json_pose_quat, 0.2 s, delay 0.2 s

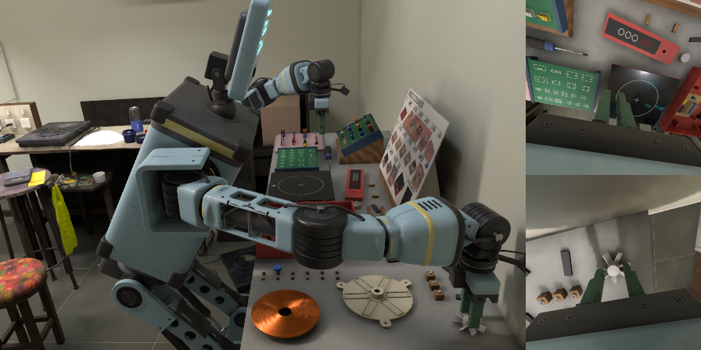R 659 -381 29, 0 -1 -100, -2 -100 1, 34. L 408 379 197, -1 0 -100, -2 -100 0, 12. Base. Camera 326 -1107 673, -9 91 -39, 100 6 -7
{"right": {"position": [0.659, -0.381, 0.029], "rotation": [0.007, 1.000, -0.009, -0.001], "gripper": 0.034}, "left": {"position": [0.408, 0.379, 0.197], "rotation": [0.001, 1.000, -0.011, -0.005], "gripper": 0.012}, "base": [0.000, 0.000, 0.000]}

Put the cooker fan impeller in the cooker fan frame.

{"right": {"position": [0.659, -0.381, 0.026], "rotation": [0.005, 1.000, -0.008, -0.001], "gripper": 0.000}}
